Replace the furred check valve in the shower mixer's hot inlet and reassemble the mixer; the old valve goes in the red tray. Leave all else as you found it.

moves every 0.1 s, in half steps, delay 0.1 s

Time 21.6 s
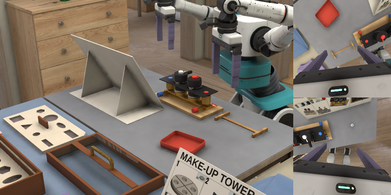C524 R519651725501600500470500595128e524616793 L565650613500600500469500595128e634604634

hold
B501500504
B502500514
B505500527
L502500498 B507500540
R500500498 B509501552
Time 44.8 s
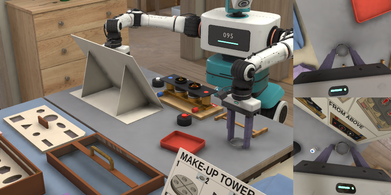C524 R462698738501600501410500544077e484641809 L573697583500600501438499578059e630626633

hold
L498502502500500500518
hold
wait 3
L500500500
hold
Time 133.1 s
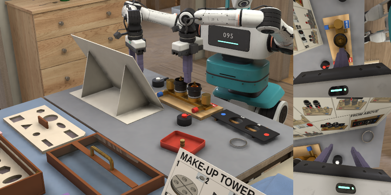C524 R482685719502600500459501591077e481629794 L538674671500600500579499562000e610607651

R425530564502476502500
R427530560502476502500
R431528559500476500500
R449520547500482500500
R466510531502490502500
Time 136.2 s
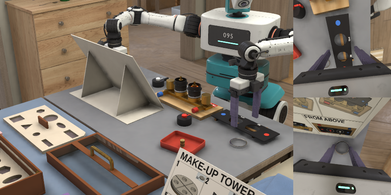C524 R462698738501600501438500579059e484637809 L585691612501600500581499559102e657623631

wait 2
L498508500500502500500
L496518500
L496522502
L498520502500500500460
L500514502500500500460
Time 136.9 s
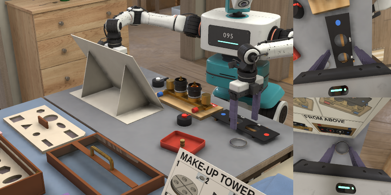C524 R462698738501600501438500579059e484637809 L584694612500600501581499558102e657624631

L502508500500500500460
L502504500500500500460
L500502500500500500460
L500502500500500500490
L500502500500500500490
L500502500500500500490
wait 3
L500484502
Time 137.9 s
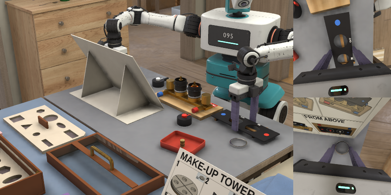C524 R462698738501600500438500579059e484637809 L584696612501600501581499558083e657625631

L498464504
L489430511e493468509
L481410522e481458512
L467408541e472456515
L453422557500498500500e460458516
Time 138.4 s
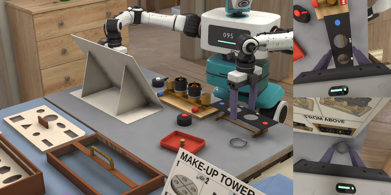C524 R462697738501600501438500579059e484637809 L582683615500600500581499558083e655619632

L442444572e450464515
L435466583500498500500e444470516
L430484587e438476517
L428492589e433480521
L428494589502498500500e431482525
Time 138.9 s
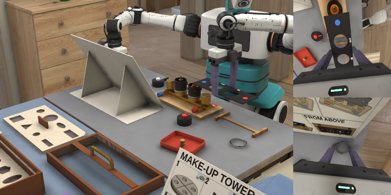C524 R462698738501600501438500579059e484637809 L564669638501600500580499559083e637608638

L428494587e428484528
L430494587500498502500e428486532
L432498587500498502500e430490537
L435504583500498502500e429494539
L440512574500498502500e436500537
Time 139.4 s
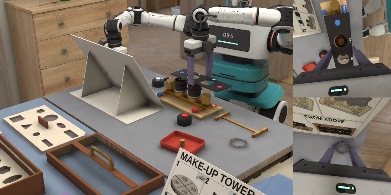C524 R462698738501600501438500579059e484637809 L545668662501600500579499561083e616605648

L461526548e457508521
L481532522e479512506
L493522505e494508497
Le498502498
hold
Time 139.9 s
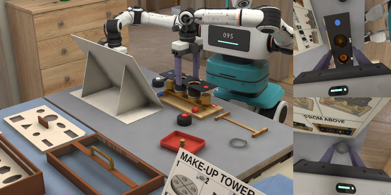C524 R462698738501600501438500579059e484637809 L538674671500600500579500562083e610607651

hold
L502502498500498500500
L502506498500496500500
hold
hold
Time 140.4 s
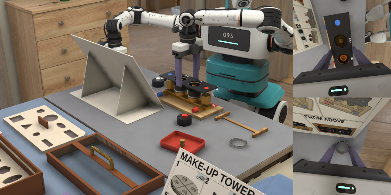C524 R462698738501600501438500579059e484637809 L538675671500600500578500563083e610607651

hold
L502500502
L502502502
L500504500
L500504500
hold
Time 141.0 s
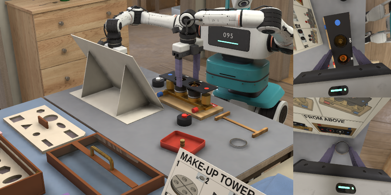C524 R462698738501600500438500579059e484637809 L538675671500600500578500563083e611607650

hold
hold
L502498500
L502490500
L500490500
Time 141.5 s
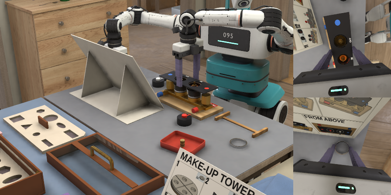C524 R462698738501600501438500579059e484637809 L538675671500600500578500563083e611607650

hold
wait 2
L500500500
L498502498
hold
hold
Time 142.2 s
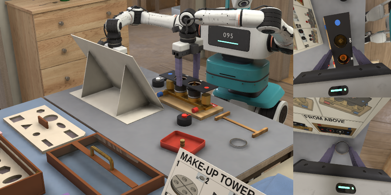C524 R462698738501600501438500579059e484637809 L538675671500600500578500563083e610607650

hold
L500504502500502500500
L500508502
L500508502
L500504500
L502502500
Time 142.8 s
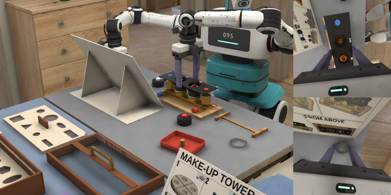C524 R462698738501600501438500579059e484637809 L538676671500600500578500562083e610608650

hold
hold
hold
L498506500
L498514500
L500514500
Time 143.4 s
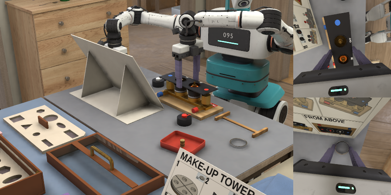C524 R462698738501600500438500579059e484637809 L538678671500600500578500562083e610609650

L500510500500500500517
hold
hold
hold
hold
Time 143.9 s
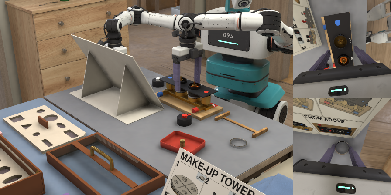C524 R462698738501600500438500579059e484637809 L538679671500600500578500562100e610609649

hold
R507486495 L500484500e503488506
R518470486 L502462496500498500500e505482509
R542464466 L508434483500492500500e513474509
R564464449 L516420468500484500477e521470506
R579462438 L524438450500474500500e530478497
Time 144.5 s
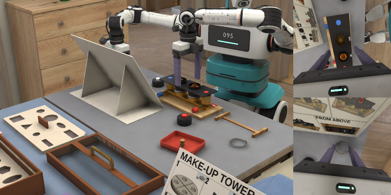C524 R466693734501600500438500579059e483635807 L538671669500600500576500564100e611606651

R584460435 L529470435500464500500e536490486
R580462432 L532502427500462498500e537502478
R576464432 L530522425500462500500e533510473
R576464432 L528530425500462500500e533514473
R578464430 L530528425500462500500e531514477
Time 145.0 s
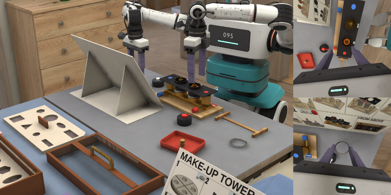C524 R490681714500600501438499579059e481623786 L546666650500600501549500587077e622605645

R580464432 L532526427500462500500e530514479
R580466434 L534526427500462500500e530514479
R579468436 L532526427498462500500e526512483
R579470438 L530526427498462500500
R579468436 L530526427500462500500
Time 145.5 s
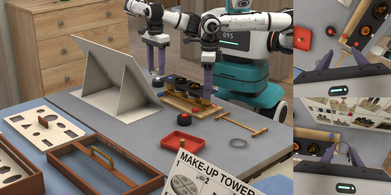C524 R512672696501600501438500579059e487613763 L555673629500600501515500599077e630609640

R580470434 L530528425500462500500
R577486436e544476426 L532530425500462500500
R569506443 L530528427498462500500
R542524464 L530526427498462500500e503512492
R516532486 L528524427500464500500
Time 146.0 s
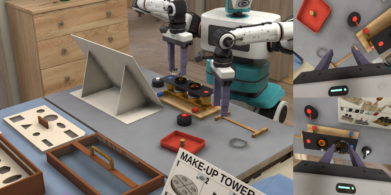C524 R532668679501600501438499579059e497609744 L563681609500600501478499598077e634614636

R502522498 L528524429500464500500
L532528427498462500500
L532528429498462500500
L527528435498466500500
L517530454498476500500
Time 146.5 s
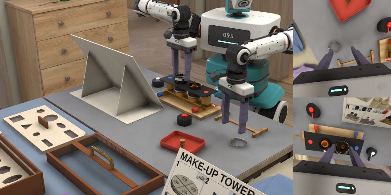C524 R533672678501600500438500579059e496610744 L572688589499600501445499584077e632622634

L509528475498488500500
L503518490498496500500
hold
L500500500500500500500
hold
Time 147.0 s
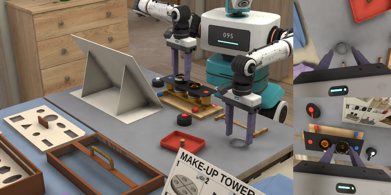C524 R533672678501600500438500579059e496610744 L573693584500600500438500579077e631625633

L498500502
hold
hold
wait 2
L498498502
hold
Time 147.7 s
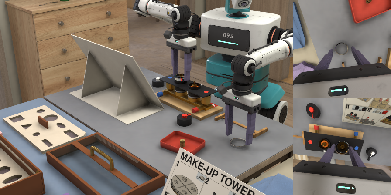C524 R533672678501600500438500579059e496610744 L573693584499600500438499579077e631625633

L500500500
hold
R500502500 L500504498
R500504502 L500510496
R500506504 L500518496
R500510502 L500522498
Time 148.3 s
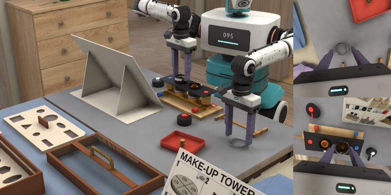C524 R533673678501600500438500579059e496610745 L573695583499600500438499579077e630626633

R500514500 L500518500500500500460e498502500
R500514500 L498512500500500500460e496498502
R500512500 L498504500500500500460
R500508498
R500504498500500500514 L500500500500500500460
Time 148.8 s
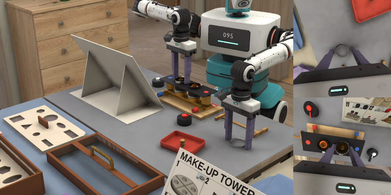C524 R533676679501600501438500579059e496612744 L573698583500600501438499579059e630626633

R500500500500500500511 L500500500500500500490
R500500500 L500500500500500500490
L500500500500500500490
hold
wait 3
R498484500 L498486502
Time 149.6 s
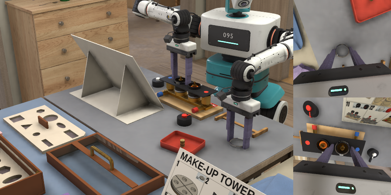C524 R533676678501600501438500579070e496612744 L573698583500600501438499579059e630626633

R496466504 L495468510
R487452525 L486458537
R475454548500500500506 L477456564
R462480570e470494573 L469458583
R454510588e460508588 L466462591e508456515
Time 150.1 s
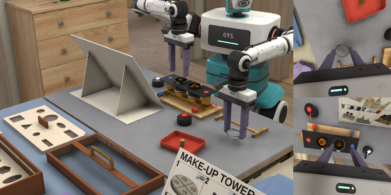C524 R530667684501600500438500579070e494609750 L570690591499600500438500579059e632621634

R450522593 L466464593
R450524593 L465464595
R450526589 L465464595
R450528585 L466464593e485466523
R457542576 L466466591e481466526
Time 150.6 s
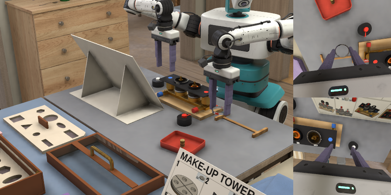C524 R515673710501600500438501579076e483618781 L560679619500600500438500579059e632608640

R469554563 L466468591e477470526
R484554536 L466466593
R497540512 L466464593
R502522500 L466466591
L464472587e466474535
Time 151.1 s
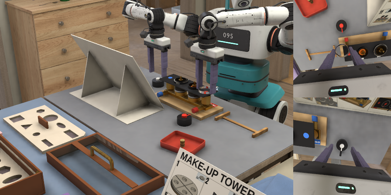C524 R510685722501600500438500579076e481626791 L551669645500600500438500579059e625600647

L469492583
L474512576
L483528546
L492530517
L498520502
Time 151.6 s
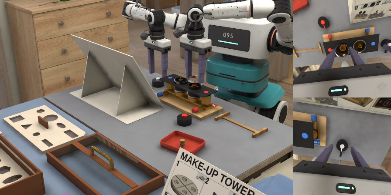C524 R510686722501600501438500579076e481626791 L544671663500600500438500579059e618599652

hold
hold
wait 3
L502500498
hold
hold
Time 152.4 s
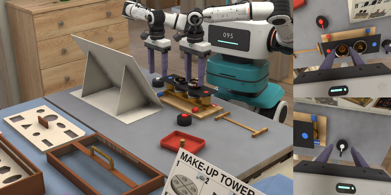C524 R510685721501600501438500579076e481626791 L544672662500600501438499579059e619599652

hold
R498522502 L500504500
R498542502 L498506500
R500548502e498512504 L498510500
R502544500500500500474 L498512500
R502528498 L500514500
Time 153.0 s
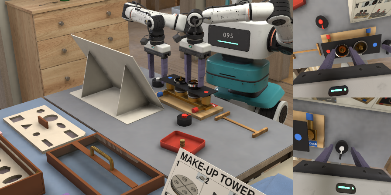C524 R510694722501600501438500579076e481629791 L544674662500600501438499579059e618600651

R500512498 L500514500
L500510500
L500506500500500500515
L500502502500500500511
Le499494506
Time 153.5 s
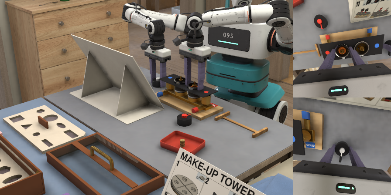C524 R510697722501600501438500579056e481629791 L544677662500600501438499579059e618601651

R500500500500500500494 L500500500
hold
hold
hold
hold
R500484500 L500484500
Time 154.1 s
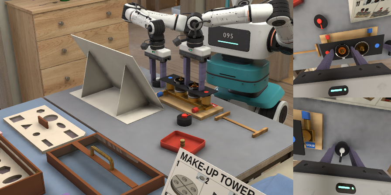C524 R510697722501600501438500579056e481629791 L544677663500600501438499579070e618600651

R502464496 L498468496
R506436487 L491458475
R511414473 L483462450500500500506
R523414454e512446447 L474492427e478520498
R535426437e518442428 L467524412e467534492
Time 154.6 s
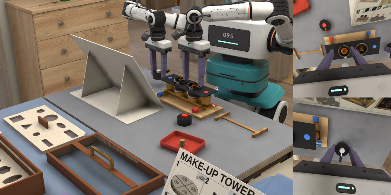C524 R511684719501600500438500579056e481624787 L542669657500600501438499578070e617600652

R541446422e522450414 L466540406e459548491
R544462412 L466544408e454554495
R548472407 L465546412e450558501
R550476407 L469548420
R548478409 L481546452
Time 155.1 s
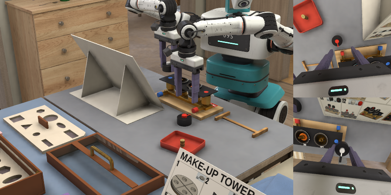C524 R524668694501600502438499579056e491609758 L532679631500600501438499578076e602617651

R542482414 L494540483
R531496441 L498522496
R515512469
R503512488
hold
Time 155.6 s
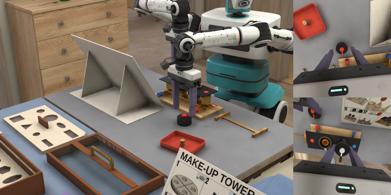C524 R532667678501600501438500579056e497609744 L530686626500600501438499579076e601620650

R500500500
hold
L500504500
R500504500 L502520498
R502508500 L504538496
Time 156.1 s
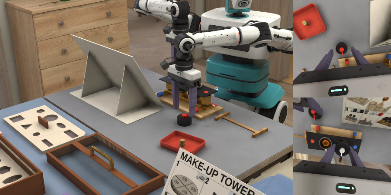C524 R532668678501600500438500579056e497609744 L530688626500600500438499579076e602621650

R500510500 L502548496
R500512502 L500546500500500500473
R500516502 L500528502
R500518500 L500512502e500498502
R500518498
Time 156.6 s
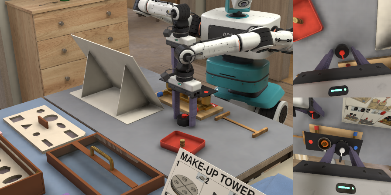C524 R532672678501600501438500579056e496611744 L531697626500600500438500578059e603624648

R500516500e500500500
R500512500
hold
R500504498
R500500498
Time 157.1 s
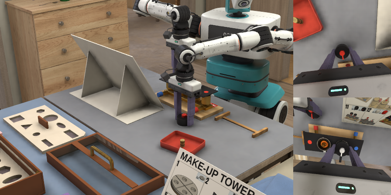C524 R532672678501600501438500579056e496610744 L530697626500600500438500579056e602624648

R500498498
hold
hold
R500502498
R500506500500500500514
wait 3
R500502500
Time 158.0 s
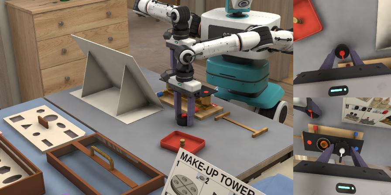C524 R532673678501600501438500579070e496611744 L530697626500600500438499578056e602624648

hold
hold
R500486498 L500484500
R500466498 L502462504
R500438502 L508432515
R495420510500500500520 L515410530
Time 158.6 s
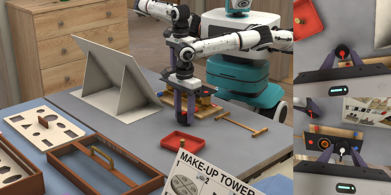C524 R532668678501600501438500579070e498608745 L531691627500600500438499579056e604620649

R479424530 L521410551e529438509
R458442552 L525424569e533436512
R442472568e468496573 L529442586e539442510
R435498575e461510582 L532454596e539448510
R435508575 L535464598e537454512
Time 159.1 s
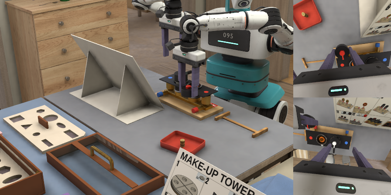C524 R522654690501600500438501579090e492606760 L537671644499600499438500579056e614603651

R440508570 L534472594e531460513
R456506552 L525492569
R470504533 L514508540
R484502514 L506512517
R495500506 L502506504
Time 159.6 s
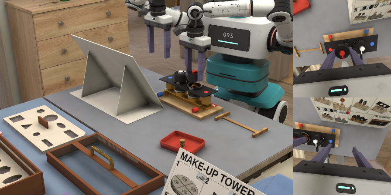C524 R510655705501600500438501579090e487610774 L544667662500600500438500579056e619597653

hold
hold
L500504500
L500506500
L500510500
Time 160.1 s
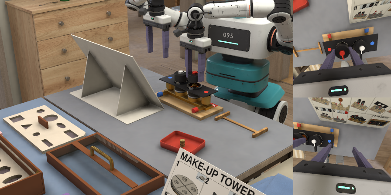C524 R510655705501600501438500579090e487610774 L544668663500600500438499578056e619598653

L498514500
L498516500
L500518500
L500518500
L500516502
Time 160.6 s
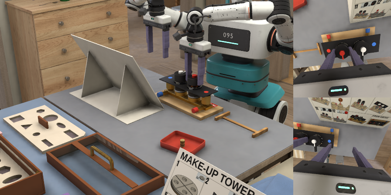C524 R510655705501600501438500579090e487610773 L544673663500600500438500579056e618599652

hold
hold
L500502500
L500498502
L500496502
hold
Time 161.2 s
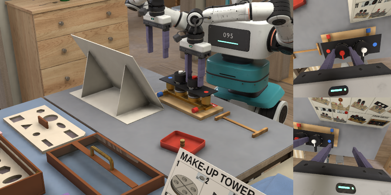C524 R510655705501600501438500579090e487610773 L544673663500600500438500579056e618599651

hold
L500500500
L500504500500500500515
L500504500500500500514
hold
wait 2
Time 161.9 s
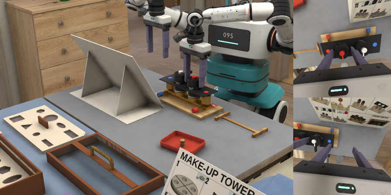C524 R510655705501600501438500579090e487610773 L544673663499600500438499579070e618600651

hold
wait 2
L500486500e501490508
L500468500e503486512
L502440498e504482515
L507418493500500500520e510478515
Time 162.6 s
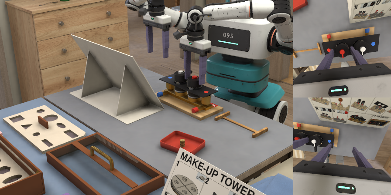C524 R510655705501600501438500579090e487610773 L544669663500600500438500578070e619598653

L525422473e524480505
L542440448e539488490
L554468429e551498477
L559494422e556508470
L559506422e554514470
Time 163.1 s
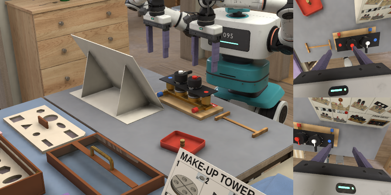C524 R510655705501600501438500579090e487610773 L555653648499600500438499578090e631595650

L556510426e549514473
L542508444
L526506467
L512504485
L503500494
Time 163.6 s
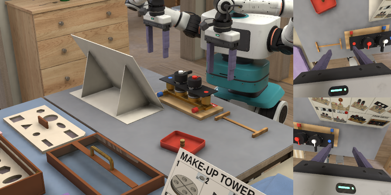C524 R510655705501600501438500579090e487610773 L565655635499600501438499579090e639598645

hold
hold
hold
hold
hold
